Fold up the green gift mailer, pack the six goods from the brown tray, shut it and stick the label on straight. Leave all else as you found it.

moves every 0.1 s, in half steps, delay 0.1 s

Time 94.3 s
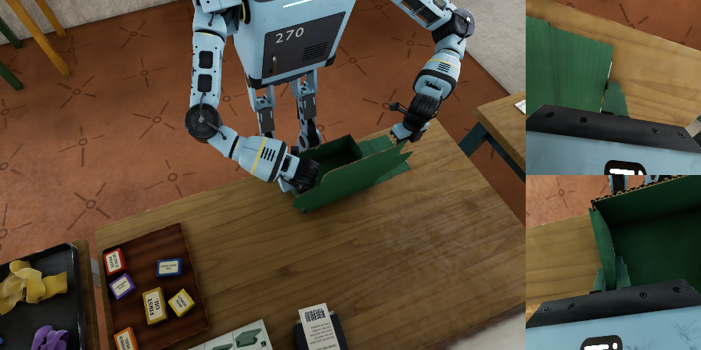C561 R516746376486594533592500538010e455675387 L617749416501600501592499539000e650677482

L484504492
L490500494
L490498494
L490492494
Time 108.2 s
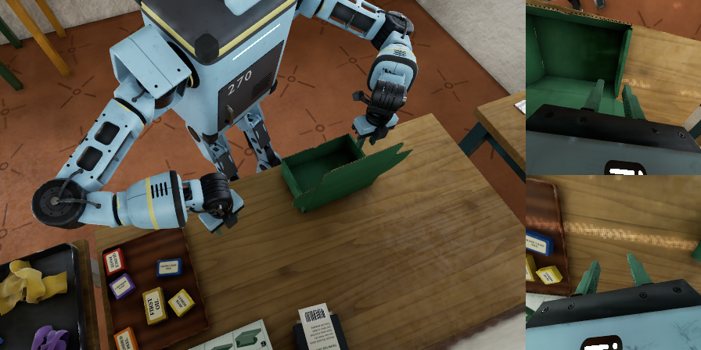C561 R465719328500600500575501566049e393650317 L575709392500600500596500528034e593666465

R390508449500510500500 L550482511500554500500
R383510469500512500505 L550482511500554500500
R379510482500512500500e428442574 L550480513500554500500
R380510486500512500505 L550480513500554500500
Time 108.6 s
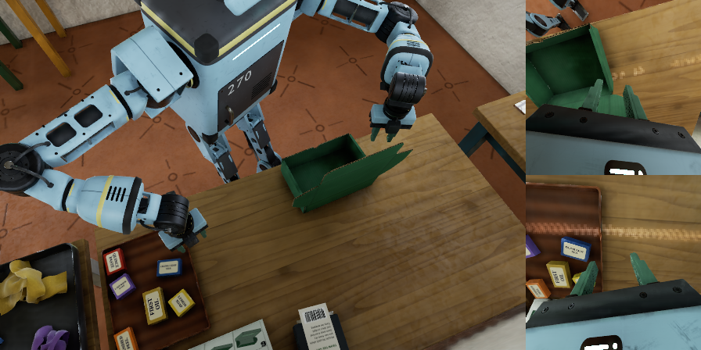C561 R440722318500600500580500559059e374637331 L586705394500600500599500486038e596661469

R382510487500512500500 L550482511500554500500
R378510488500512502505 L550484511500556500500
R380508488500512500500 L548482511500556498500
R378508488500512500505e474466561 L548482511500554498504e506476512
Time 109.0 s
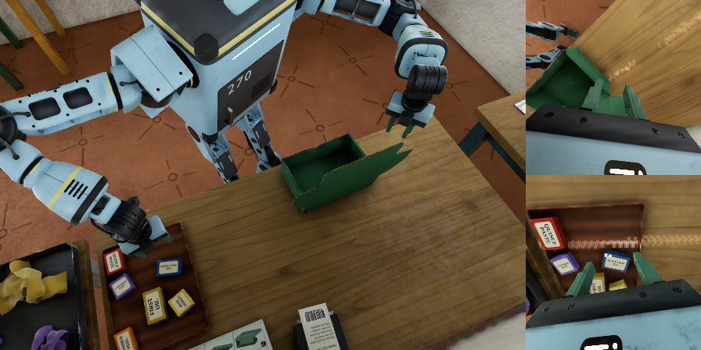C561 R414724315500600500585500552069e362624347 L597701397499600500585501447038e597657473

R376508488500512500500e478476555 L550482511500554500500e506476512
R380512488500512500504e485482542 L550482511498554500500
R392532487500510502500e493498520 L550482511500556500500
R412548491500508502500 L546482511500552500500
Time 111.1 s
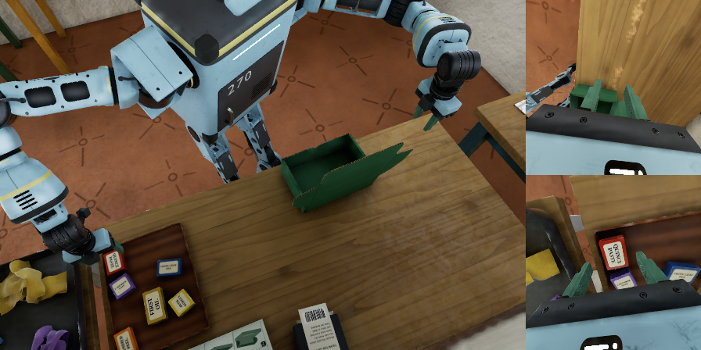C561 R378732311499600500591500542078e357620358 L613695400500600500539500408040e599651476

R508556494498500498483
R506562494
R502550498
R500528500
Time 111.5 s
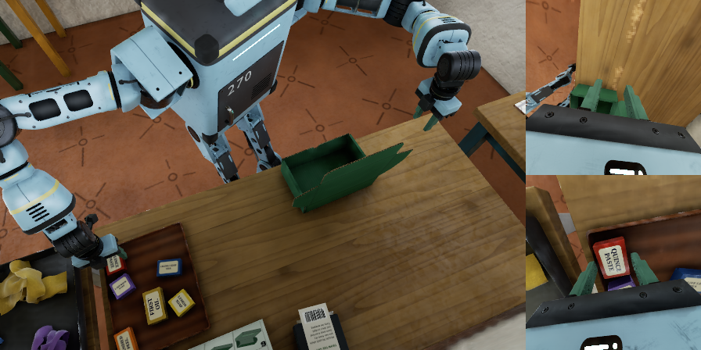C561 R379743310500600499591500542061e359625352 L613695400500600500539500408040e599651476

hold
R498502502500500500479
hold
hold
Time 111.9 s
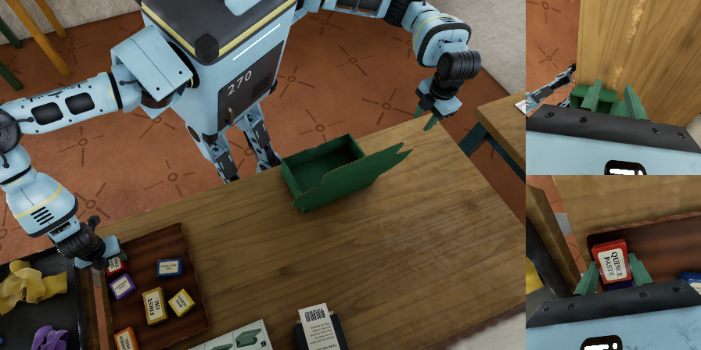C561 R379745311500600499591500542051e360626350 L613695400500600500539500408040e599651476

hold
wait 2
R512448502e487478532
R530402503e480458557
R566414512e491468532
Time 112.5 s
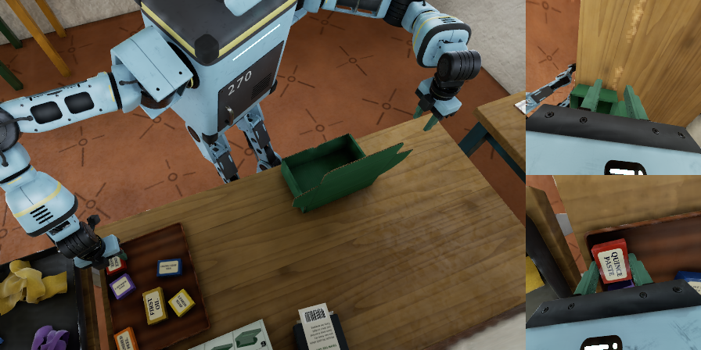C561 R380741311500600499591500542051e359624353 L613695400500600500540500408040e599651476

R605452519e506490494
R625478520e513512468
R629488520e519526453
R627490520500502500500e522534445
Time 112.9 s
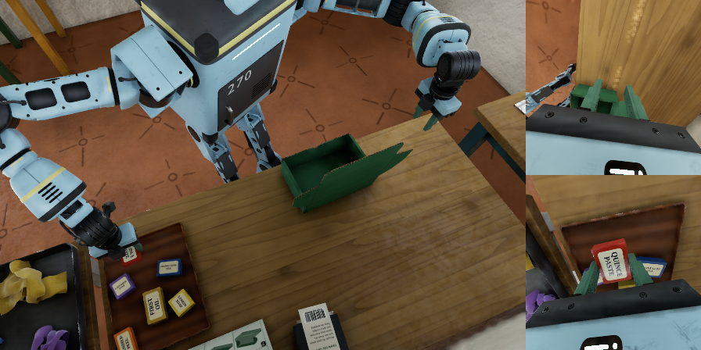C561 R400728314500600499591500542051e359621354 L613695400500600500539500408040e599651476

R629492522e532546435
R629492522e542554429
R629492520
R629492520
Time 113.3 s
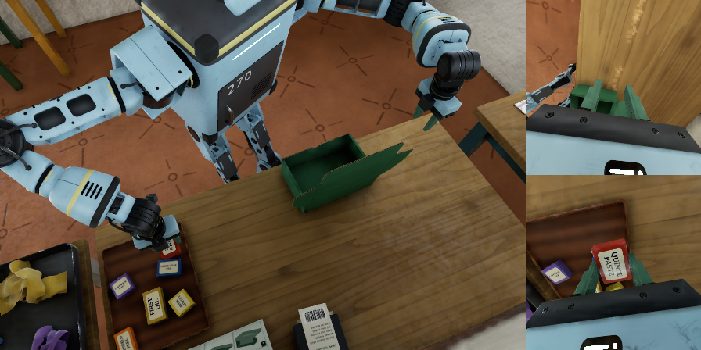C561 R428727319500600499591501541051e366631340 L613695400500600500540500408040e599651476

R627494522 L500502500
R625492530500500498500
R623490544
R612488565
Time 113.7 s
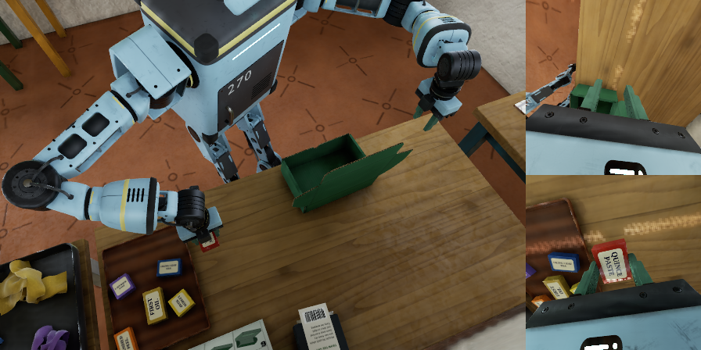C561 R456725324500600499591500541051e383645323 L613694400500600500539500408040e599650476

R600488581e613550455
R595490589e623546462
R593492591502502500500e631548472
R595492587e640546486
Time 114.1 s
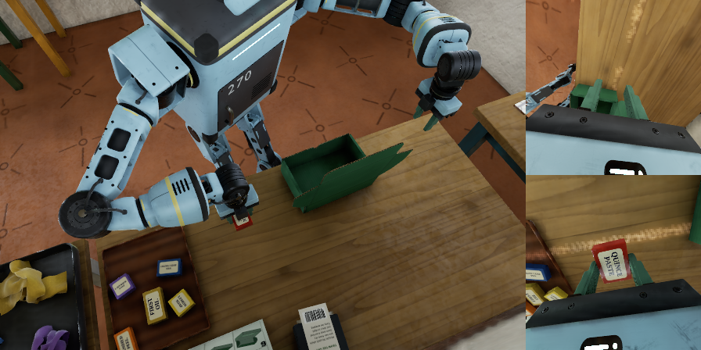C561 R479723341500600499591500541051e408656312 L613694400500600500540500408040e599650476

R598492579e642540500
R610494563e640530512
R619498545500500498500e635522522
R625502534e627516532
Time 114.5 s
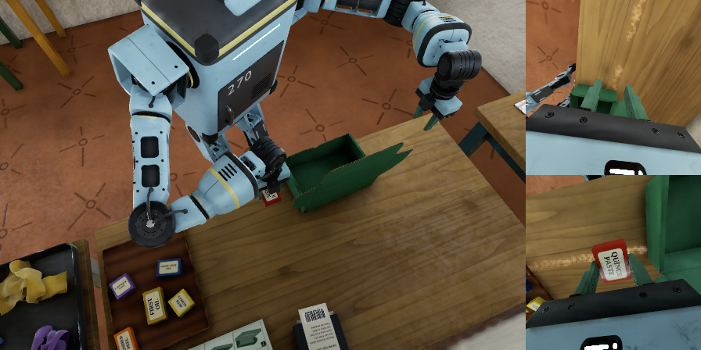C561 R501721358500600500592500540051e439665312 L613694400500600500540500408040e599650476

R623506530e615512541
R617524527e601514547
R599552523e579524548
R558590514e541540541
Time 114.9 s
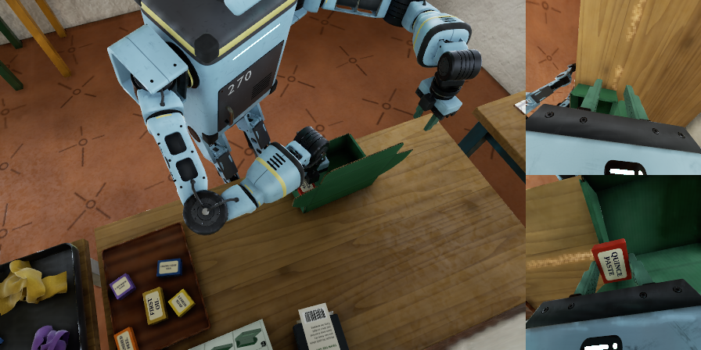C561 R528723365500600500592500540051e465668320 L613694400500600500539500408040e599650476

R520610503500500498500e507548530
R500588498e495538518
R496550498
R496524496
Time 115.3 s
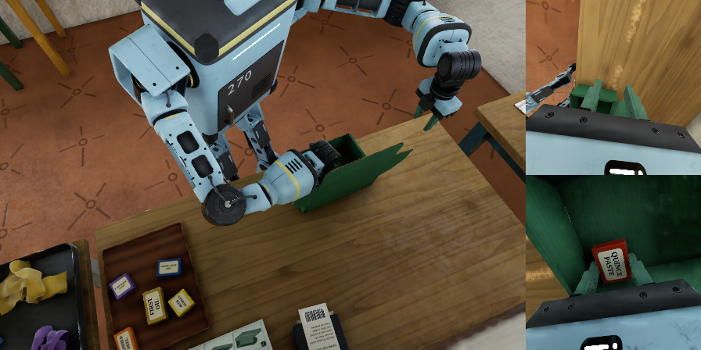C561 R536743367500600500592500539051e471677328 L613695400500600500539500408040e599650476

R498512496
hold
R498504500
hold
hold
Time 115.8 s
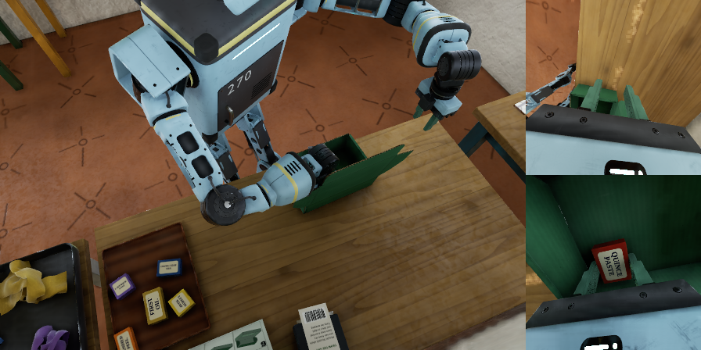C561 R536746367501600499592500539051e470678328 L613694400500600500539500408040e599650476

R500500500500500500500
hold
hold
hold
R500500500500500500514
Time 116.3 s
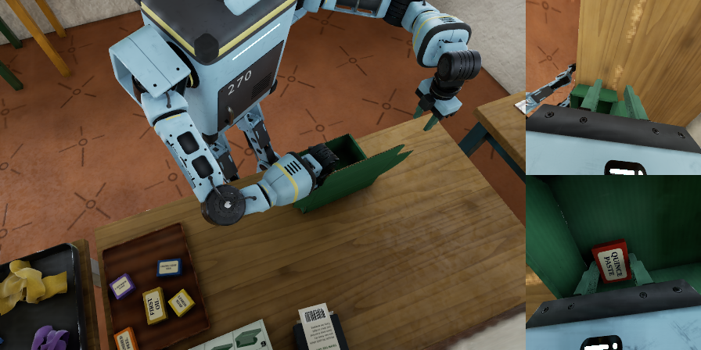C561 R536746367501600499592500539051e470678328 L613694400500600500539500408040e599650476

R500500500500500500511
hold
hold
R500480500
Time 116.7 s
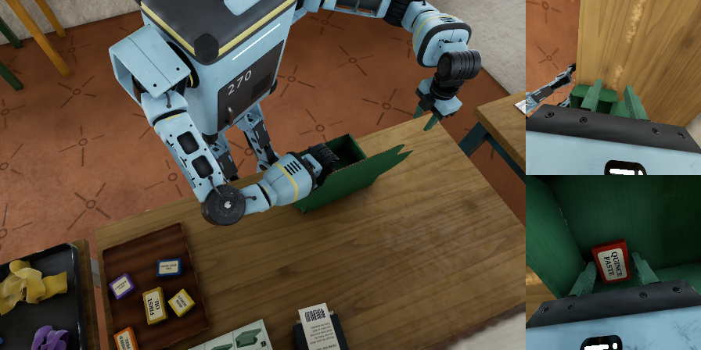C561 R536746367501600499592500539062e470678328 L613694400500600500539500408040e599650476

R498430500
R490390496
R468386491e483446464
R436408486502500502505
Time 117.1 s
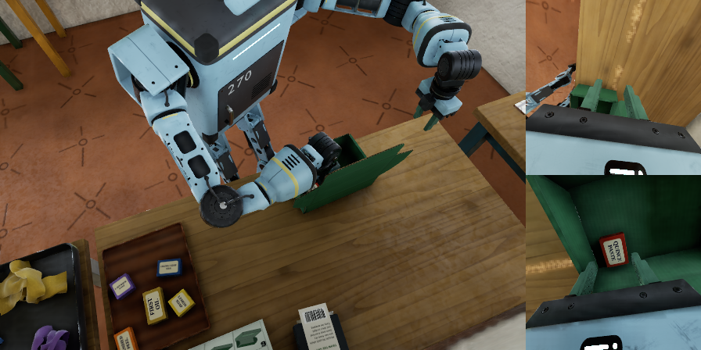C561 R534729366501600499592499540062e470673325 L613694400500600500540500408040e599650476

R401450477502498502500
R375486470
R367500468500496502500
R373502460e369480470
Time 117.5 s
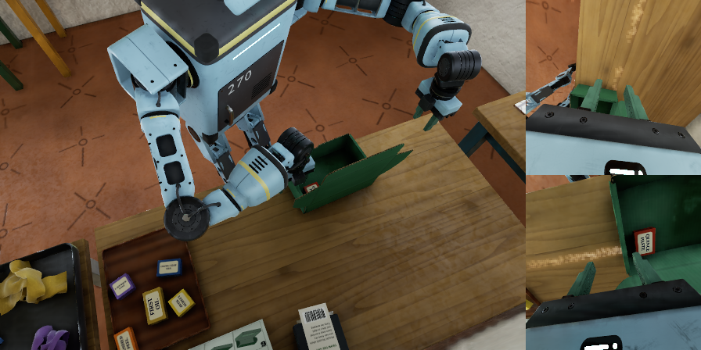C561 R512720361501600500591499541067e453667315 L613695400500600500539500408040e599650476

R382504441500498502500e359468478
R396506419500498502500e354460490
R413508400
R421508390500498502500
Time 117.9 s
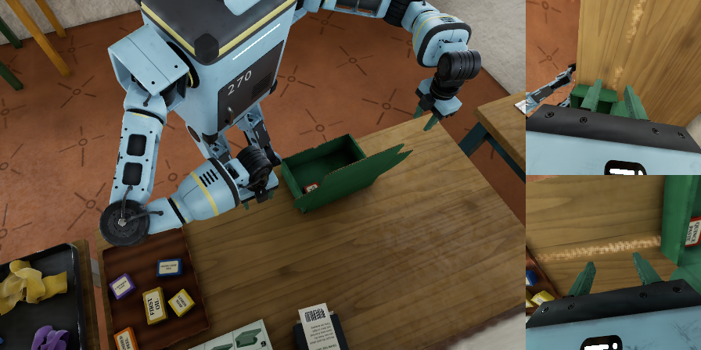C561 R488720346500600500590500543067e423661311 L613694400500600500540500408040e599651476

R415508392
R407508401500498500500
R403508403
R401508405500498500504
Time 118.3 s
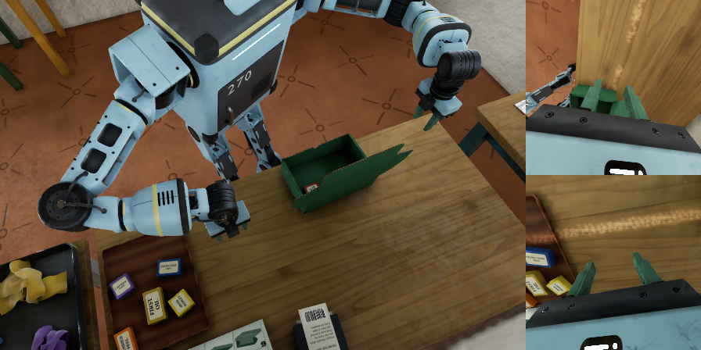C561 R468722323500600500590500544067e396651316 L613694400500600500539500408040e599650476

R403506405
R403506407
R401506407500498502500
R401506405
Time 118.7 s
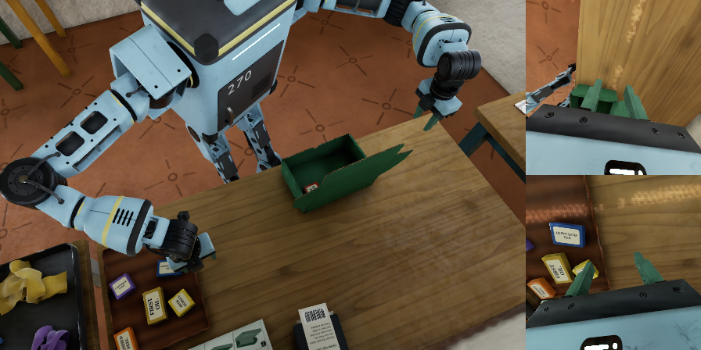C561 R447724302500600500589500545071e380642325 L613694400500600500539500408040e599650476

R403506407
R403506407498498500503
R403506407
R403506407500498500497
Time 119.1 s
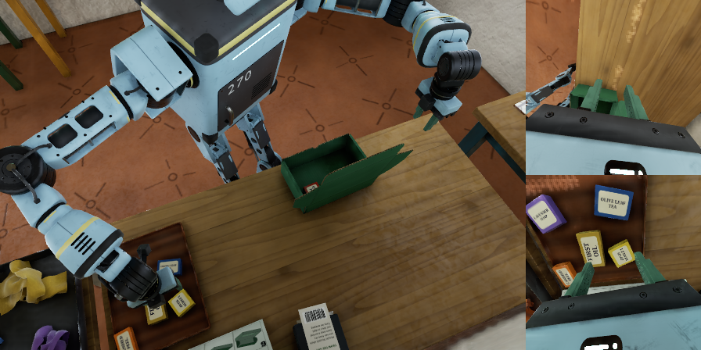C561 R425725281500600500589500546074e375638330 L613694400500600500539500408040e599650476

R403508405
R407516409
R418536420498498502500
R438546440
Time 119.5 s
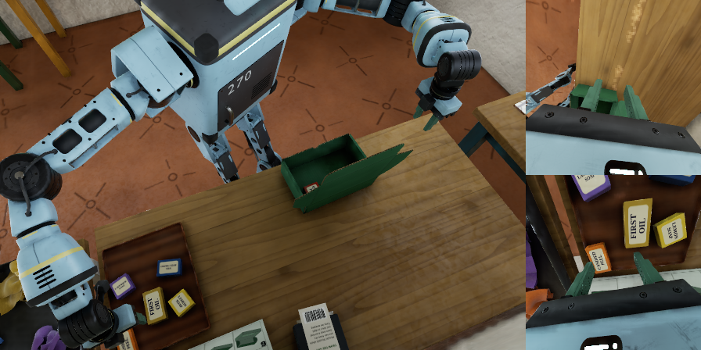C561 R404728261500600501589499546070e377640327 L613694400500600500539500408040e599650476

R469528469
hold
hold
R502502502
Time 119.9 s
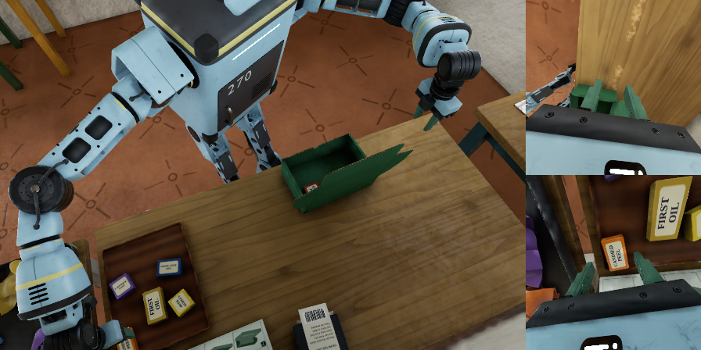C561 R398733255500600500588500547070e382645323 L613694400500600500539500408040e599650476

hold
hold
R502502500
hold
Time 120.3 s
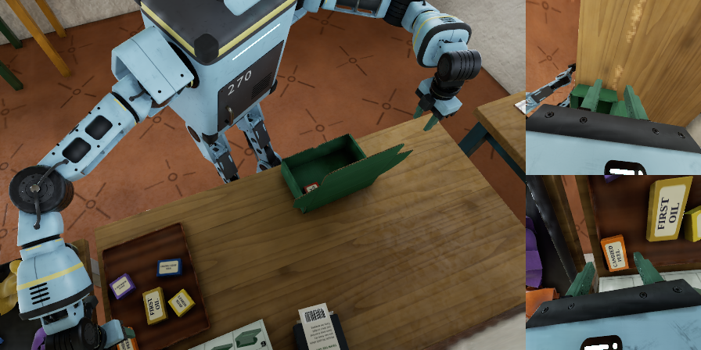C561 R398733255499600500588500547070e382645324 L613694400500600500539500408040e599650476

hold
hold
R506524496500500500497
R512546494500498500484
R510554496
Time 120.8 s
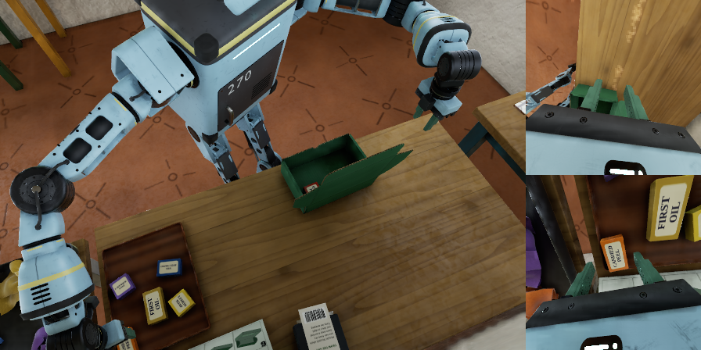C561 R399735255500600500588500547068e383647323 L613694400500600500539500408040e599650476

R504546498
R500528500
hold
hold
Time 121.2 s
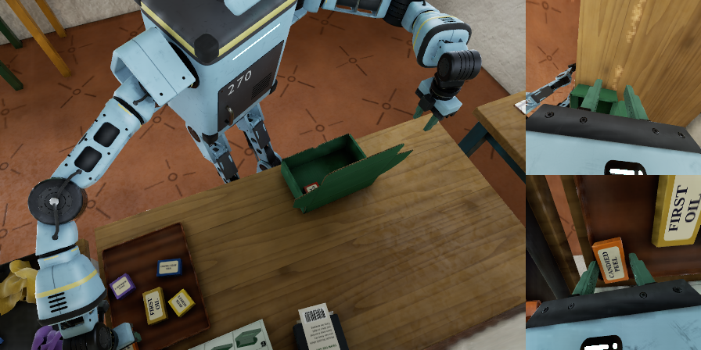C561 R400745255500600500588500548054e388652321 L613695400500600500539500408040e599650476

R502500500500500500479
hold
R500500500
hold
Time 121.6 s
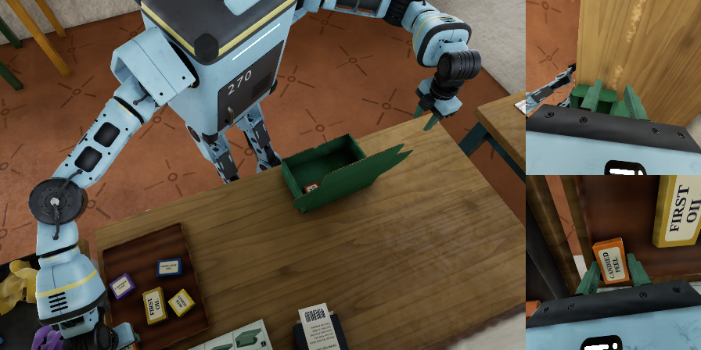C561 R400745255499600500588500548045e388652321 L613694400500600500539500408040e599650476

hold
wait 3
R498496500
hold
hold
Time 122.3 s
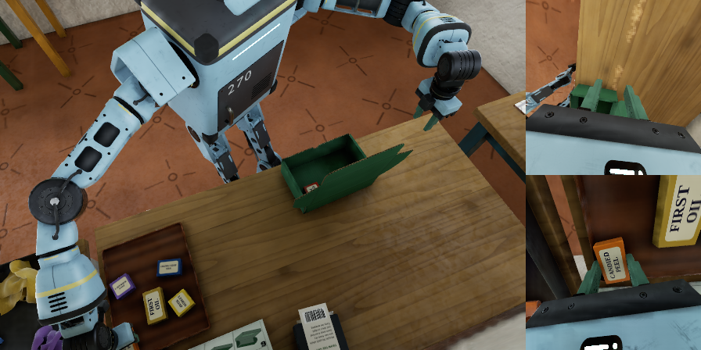C561 R400745255499600500588500548044e388652321 L613694400500600500540500408040e599650476

hold
R508446508
R519400521
R539412549500502500500
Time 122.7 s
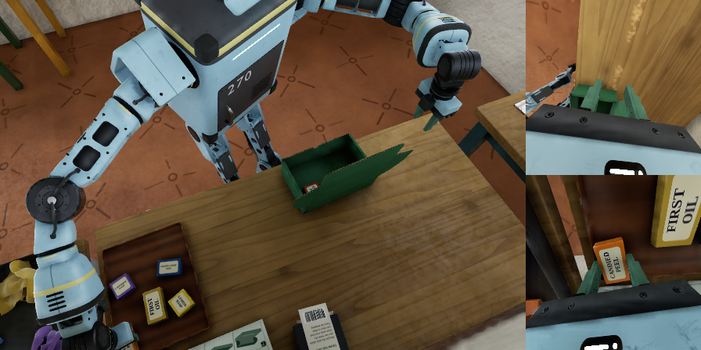C561 R401740255499600500588500548044e385649322 L613695400500600500540500408040e599651476

R566454574
R585480588
R589490593502502498500
R591494597
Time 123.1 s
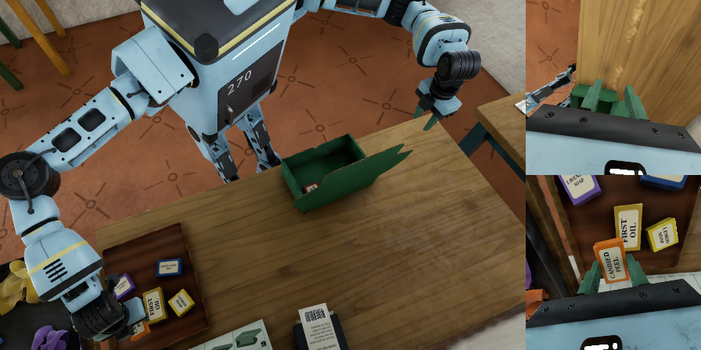C561 R413727269499600499588501547044e376639328 L613695400500600500540500408040e599650476

R589494599
R591494599502502500500
R591494597
R591492595500502500500
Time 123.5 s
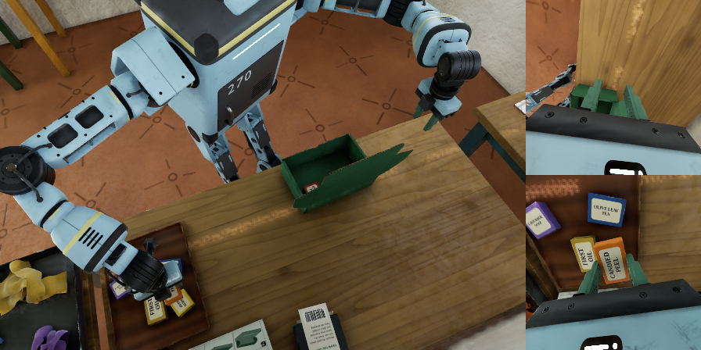C561 R433726291500600500589500546044e375637329 L613694400500600500539500408040e599650476

R591492595
R591492595502502498500
R591494595
R591492593500502500500e563550462
